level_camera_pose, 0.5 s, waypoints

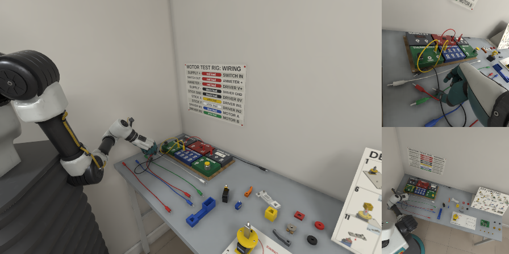R -260 525 865, 2 97 24, 100 0 -7, 18, tips 15 24 124, 15 71 126, 6 43 74, -10 40 66, -22 39 60. Base. Camera 580, -3 41 91, 100 7 0
R435631466502597524600500493018t500500500i500500500m500500500r500500500l500500500 B500500500

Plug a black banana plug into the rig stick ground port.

R434638465502597524600500491006t500507500i501489500r500501499
